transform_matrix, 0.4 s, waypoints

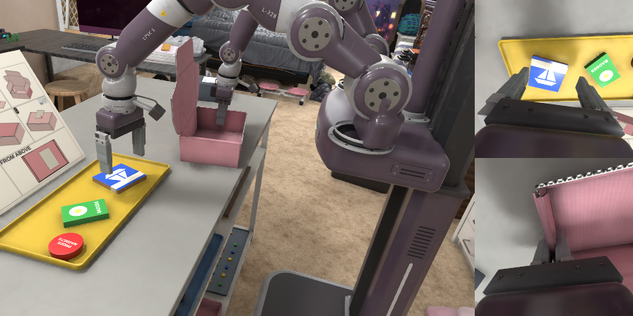R 461 -155 843, 7 1 -100, -19 98 -1, 13. L 560 265 881, 1 0 -100, 18 98 0, 94. Base. Camera 151 875 1283, 20 -86 -47, -96 -28 10
right matrix: -0.979 -0.189 0.072 0.461 -0.189 0.982 0.009 -0.155 -0.072 -0.005 -0.997 0.843; gripper: 0.013
left matrix: -0.983 0.183 0.006 0.560 0.183 0.983 0.000 0.265 -0.006 0.001 -1.000 0.881; gripper: 0.094
base: 0.000 0.000 0.000

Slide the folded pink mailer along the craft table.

right matrix: -0.995 -0.069 0.073 0.485 -0.069 0.998 0.001 -0.144 -0.073 -0.004 -0.997 0.844; gripper: 0.000
left matrix: -0.971 0.240 0.003 0.575 0.240 0.971 0.000 0.253 -0.003 0.000 -1.000 0.857
